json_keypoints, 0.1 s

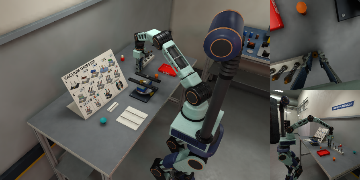R 591 -300 875, 0 0 -100, -1 100 0, 23. Base. Camera -143 887 1857, 41 -63 -65, -84 -55 0
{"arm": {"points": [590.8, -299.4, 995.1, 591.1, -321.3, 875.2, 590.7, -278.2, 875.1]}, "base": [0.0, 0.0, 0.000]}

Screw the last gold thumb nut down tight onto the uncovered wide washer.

{"arm": {"points": [588.4, -296.7, 1012.6, 589.2, -307.2, 892.7, 588.0, -287.0, 892.6]}, "base": [0.0, -0.2, 0.000]}
